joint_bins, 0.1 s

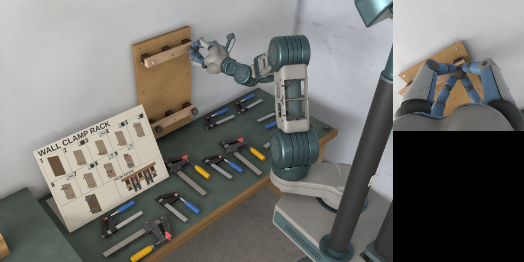R joints -44 68 22 117 -43 -41 131, 763 53 415, 99 12 0, 3 -30 -95, 24, tips 0 -20 156, 24 0 156, 0 22 157, -19 0 156. Torso joints 556. Base. Camera -404 855 1119, 65 -45 -61, -57 -82 0

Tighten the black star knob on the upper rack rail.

128 128 128 128 127 128 128 15 128 124 130 134 127 130 129 135 132 122 127 131 128 128 128 128
